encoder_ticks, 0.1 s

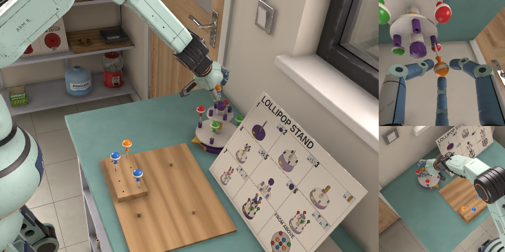R joints 7 39 96 -106 -25 37, 670 21 195, 56 34 -76, 16 85 50, 32, tips 0 -24 146, 21 12 146, -20 12 146. Torso joints 320. Base. Camera 114 -968 911, 34 71 -61, 92 -38 6
2126,2488,3136,845,1761,2470,32,0,-24,146,21,12,146,-20,12,146,320,0,0,2048

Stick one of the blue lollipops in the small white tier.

2133,2468,3150,832,1755,2480,34,0,-25,147,22,13,147,-22,13,147,320,0,0,2048
